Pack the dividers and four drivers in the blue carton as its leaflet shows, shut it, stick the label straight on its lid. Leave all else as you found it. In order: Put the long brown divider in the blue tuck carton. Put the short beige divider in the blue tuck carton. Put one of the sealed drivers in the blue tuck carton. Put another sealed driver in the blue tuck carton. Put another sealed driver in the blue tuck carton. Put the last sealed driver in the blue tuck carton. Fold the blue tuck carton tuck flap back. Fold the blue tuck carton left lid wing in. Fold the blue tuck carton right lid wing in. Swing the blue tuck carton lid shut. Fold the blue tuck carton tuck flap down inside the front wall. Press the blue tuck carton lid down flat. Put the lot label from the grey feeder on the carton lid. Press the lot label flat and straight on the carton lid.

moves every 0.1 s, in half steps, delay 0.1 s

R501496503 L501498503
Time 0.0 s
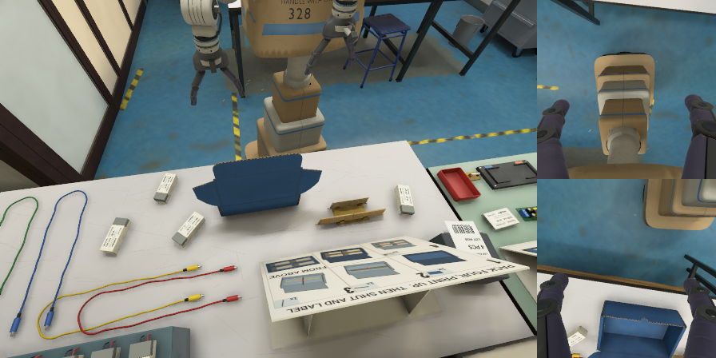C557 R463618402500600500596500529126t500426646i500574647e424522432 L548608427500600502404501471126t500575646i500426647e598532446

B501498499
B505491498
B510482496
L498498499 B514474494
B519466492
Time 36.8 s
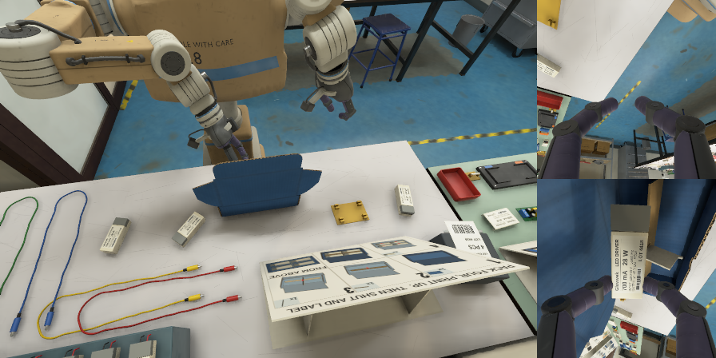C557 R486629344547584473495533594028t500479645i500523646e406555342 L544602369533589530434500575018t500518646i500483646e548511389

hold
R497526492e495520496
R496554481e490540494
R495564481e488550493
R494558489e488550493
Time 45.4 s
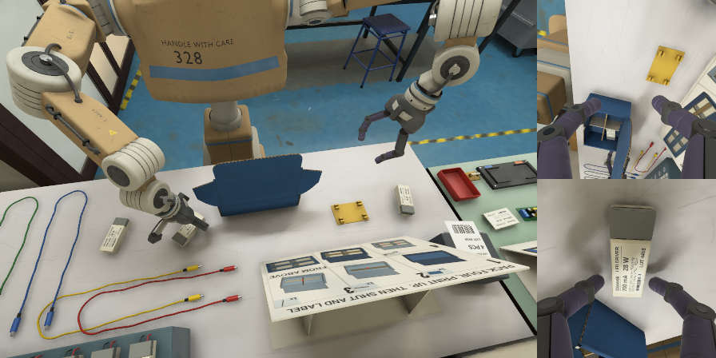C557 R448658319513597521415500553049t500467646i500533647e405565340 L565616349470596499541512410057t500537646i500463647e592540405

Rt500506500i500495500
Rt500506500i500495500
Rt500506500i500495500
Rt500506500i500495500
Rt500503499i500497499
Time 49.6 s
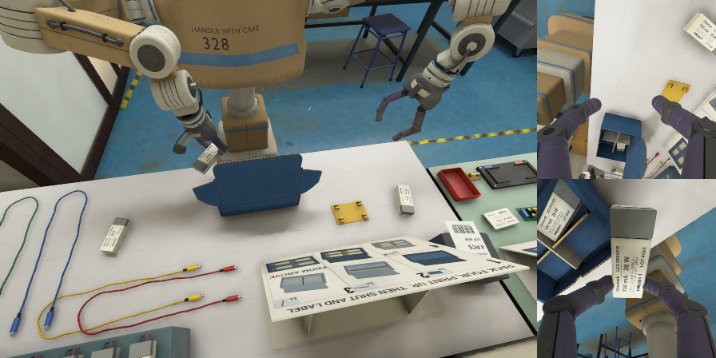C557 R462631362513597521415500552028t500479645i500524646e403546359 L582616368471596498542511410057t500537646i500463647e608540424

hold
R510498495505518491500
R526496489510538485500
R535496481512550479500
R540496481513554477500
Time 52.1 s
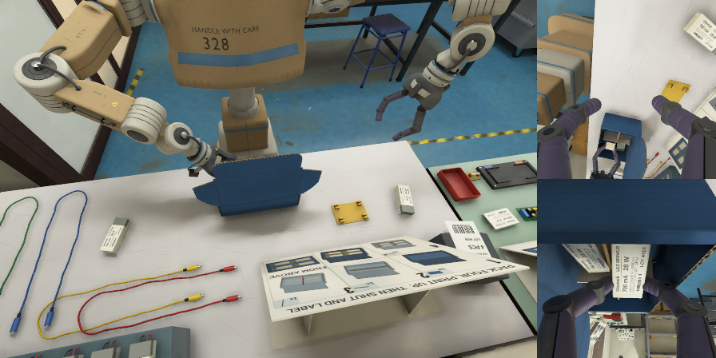C557 R482651350562578507489499599028t500479645i500524646e388578360 L582616368471596498542511410057t500537646i500463647e608540424

hold
hold
Rt500517494i500474490
Rt500501500i500499500
Rt500498500i500502500
Rt500497500i500503500
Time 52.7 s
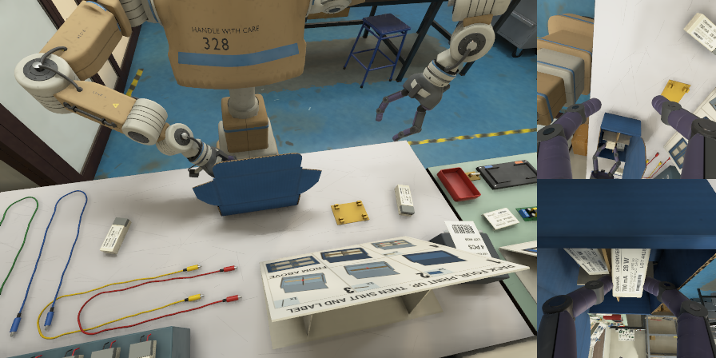C557 R482651350562578507489499599031t500478646i500525646e388579360 L582616368471596498542511410057t500537646i500463647e608540424

hold
hold
Ri500502500
hold
R497480501
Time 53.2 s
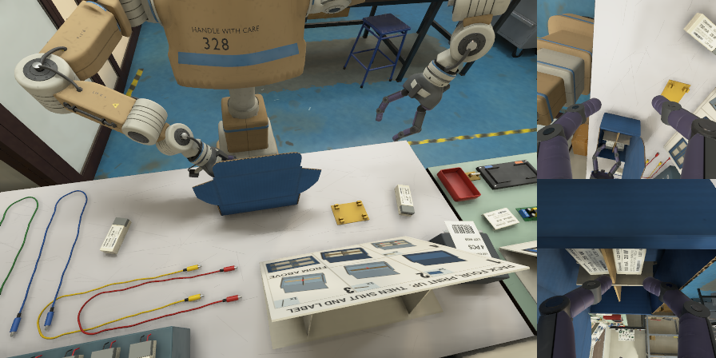C557 R482651350562578507489500599035t500475646i500527646e388579360 L582616368471596498542511410057t500537646i500463647e608540424

R497450501i500502500
R476442495500512500500t500498500i500501500
R439462485500534500500i500499500
R412484477499550497500t500498500
R405498474499556497500t500498500i500499500
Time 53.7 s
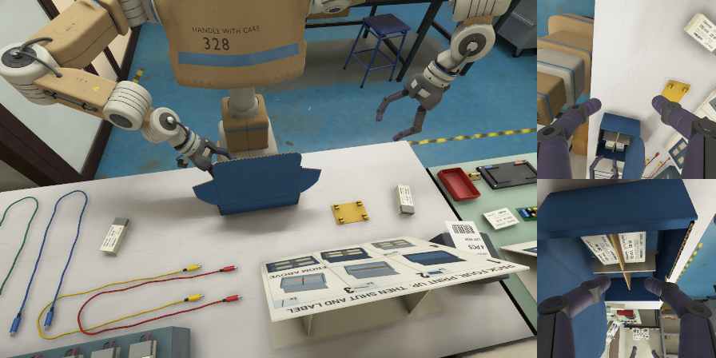C557 R474642347562578497505500600038t500474646i500528646e381574362 L582616368471596498542511410057t500537646i500463647e608540424

R408504473499558497500
R410506472498558499500
R412506472498556499500e448500540
R408504471498558499500e448496540
R406504470498560499500e458500537
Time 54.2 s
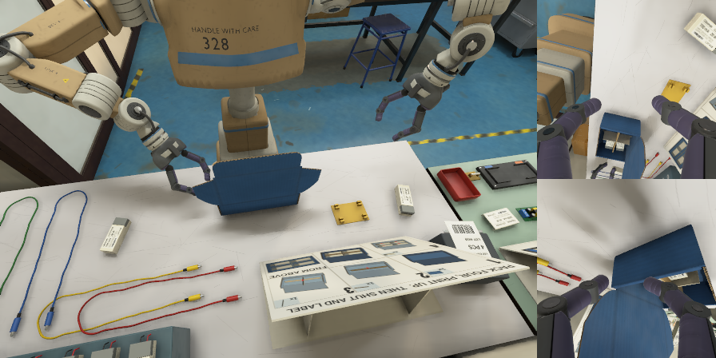C557 R451643339554577465554501584039t500472646i500527646e361576374 L582616368471596498542511410057t500537646i500463647e608540424

R408506473498560499500e466500532
R408506473498558499500
R408502471498558499500
R407502468498558499500
R407506468498558499500
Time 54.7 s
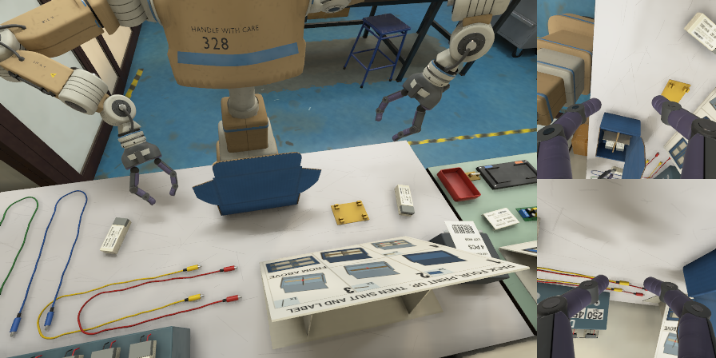C557 R426645330529576441589500545039t500472646i500527646e352575383 L582616368471596498542511410057t500537646i500463647e608540424

R409508469498558499500
R409506469498560499500
R421504472498552499500
R440502479497540501500e514496480
R459500489497526501500e512496485
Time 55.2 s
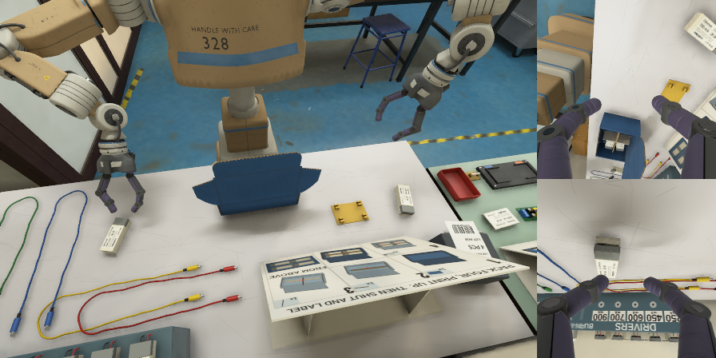C557 R402647321499575433600499497039t500472646i500527646e351575384 L582616368471596498542511410057t500537646i500463647e608540424

R482498495e508496490
Re507498494
hold
hold
hold
hold
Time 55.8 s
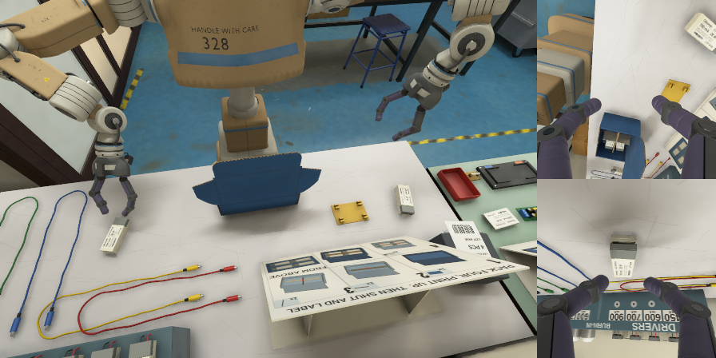C557 R399647320493574433599499489039t500472646i500527646e352574382 L582616368471596498542511410057t500537646i500463647e608540424

R501498503
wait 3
R495518496t500491500i500510500
R491538490
R491542490
R494536493500500500500t500497500
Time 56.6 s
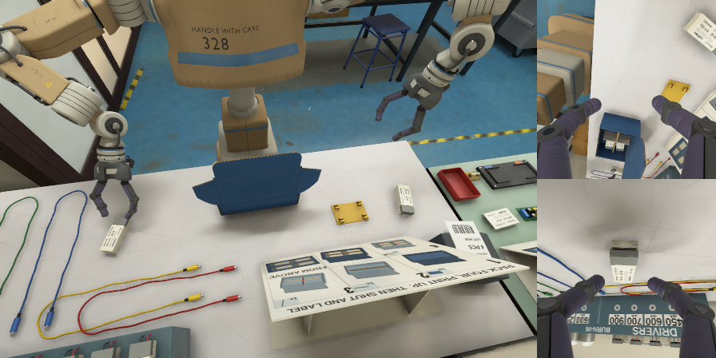C557 R398651319493574433599499489052t500465646i500534646e352576383 L582616368471596498542511410057t500537646i500463647e608540424

R498532495
R500526496
R500514500
R499502502
hold
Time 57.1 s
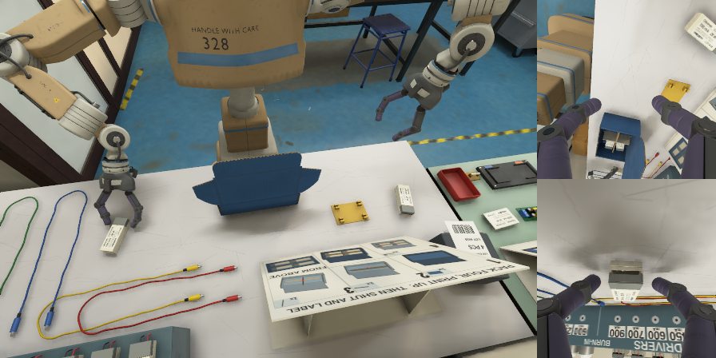C557 R397659317493574433599500489058t500463646i500537646e353580383 L582616368471596498542511410057t500537646i500463647e608540424

hold
Rt500505500i500495500
hold
Rt500505500
Rt500505500i500495500
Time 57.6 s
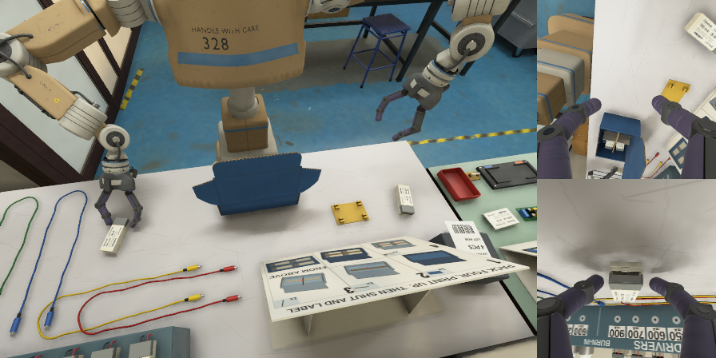C557 R397659317493574433599499489050t500467646i500533646e352580383 L582616368471596498542511410057t500537646i500463647e608540424

Rt500505500
Rt500505500i500495500
Rt500505500i500496500
Rt500505500i500496500
Rt500505500i500496500
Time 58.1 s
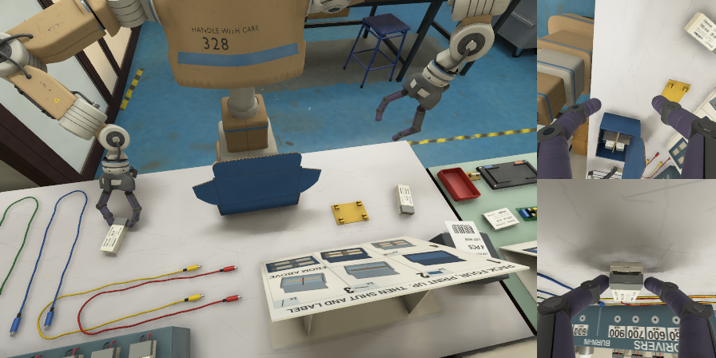C557 R397659317493574433599499489036t500474646i500527646e352580383 L582616368471596498542511410057t500537646i500463647e608540424

Rt500505500i500496500
Rt500501500i500499500
Rt500513496i500481494
Rt500525489i500464483
Rt500533482i500454473
R503480503
R507448505500498500500t500532483i500454473
R527430515500486504500
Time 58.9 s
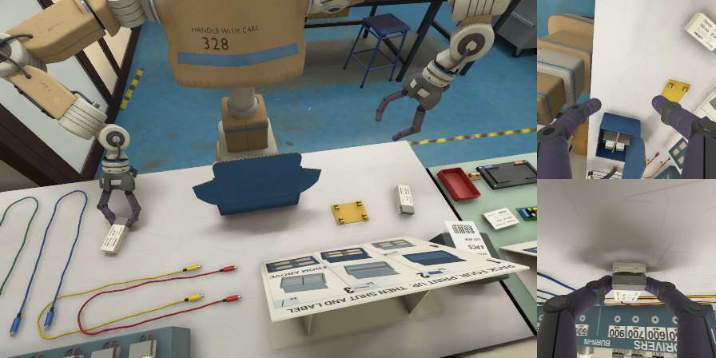C557 R398658317493574433599499489028t500480645i500524646e352580383 L582616368471596498542511410057t500537646i500463647e608540424

R560434534501468513500
R590448550501452520500
R602458557502444522500e551480447 L501498503
R606460558502440522500e562470440
R604462559502440522500e574454436
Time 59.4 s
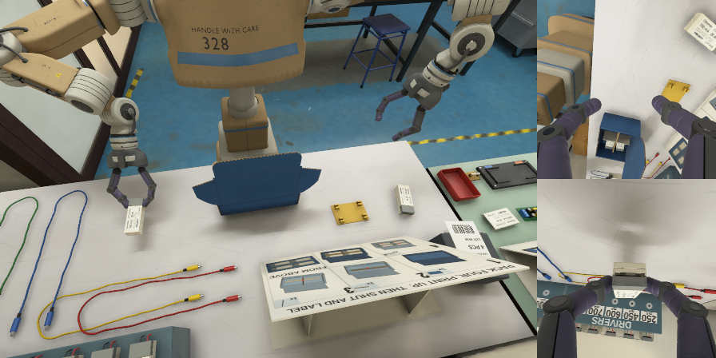C557 R415644326506575434597511520028t500480645i500524646e358574376 L582616368471596498542511410057t500537646i500463647e608540424

R603464561502440522500e589432436
R604464559502440522500e603406445
R604464557502440522500e603404461
R606466552504440523500
R609468544504438523500
